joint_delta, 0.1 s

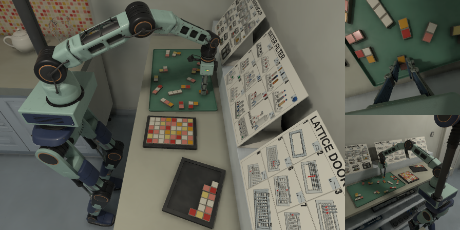R joints -14 62 19 62 -20 59 35, 619 261 32, 0 0 -100, 1 100 0, 24. Torso joints 403. Base. Camera 515 -697 835, -4 69 -73, 100 7 1

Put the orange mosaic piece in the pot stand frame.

R500498500501500501500495 B500500500
